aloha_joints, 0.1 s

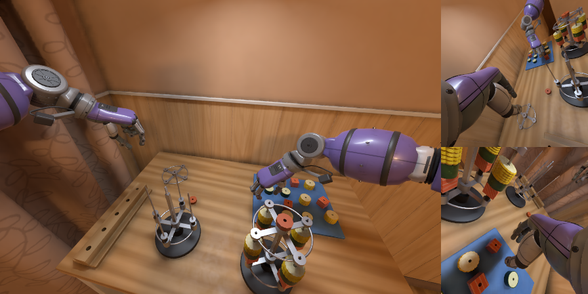R joints 98 50 -103 90 115 -51 -73, 480 -162 86, 19 -6 -98, -12 99 -9, 43, tips 15 18 124, 23 75 125, 6 76 125, -10 40 66. L joints -55 120 64 81 139 -57 -63, 524 261 262, 13 -10 -99, -36 92 -14, 10, tips 15 -29 124, 15 -65 125, 7 -43 74, -10 -40 66. Torso joints 519. Base. Camera 116 0 533, 82 0 -57, 0 -100 0
[-0.953, 2.101, 1.124, 1.422, 2.419, -0.986, -1.108, 0.10, 0.015, -0.029, 0.124, 0.015, -0.065, 0.125, 0.007, -0.043, 0.074, -0.010, -0.040, 0.066, 1.711, 0.867, -1.796, 1.578, 1.999, -0.886, -1.267, 0.44, 0.015, 0.018, 0.124, 0.023, 0.075, 0.125, 0.006, 0.076, 0.125, -0.010, 0.040, 0.066, 0.519, 0.000, 0.000, 0.000]

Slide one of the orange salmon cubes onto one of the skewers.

[-0.953, 2.101, 1.124, 1.422, 2.419, -0.987, -1.108, 0.10, 0.015, -0.029, 0.125, 0.015, -0.065, 0.125, 0.006, -0.043, 0.074, -0.010, -0.040, 0.066, 1.679, 0.889, -1.778, 1.562, 2.084, -0.925, -1.220, 0.45, 0.015, 0.018, 0.124, 0.023, 0.075, 0.125, 0.006, 0.076, 0.125, -0.010, 0.040, 0.066, 0.519, 0.000, 0.000, 0.000]
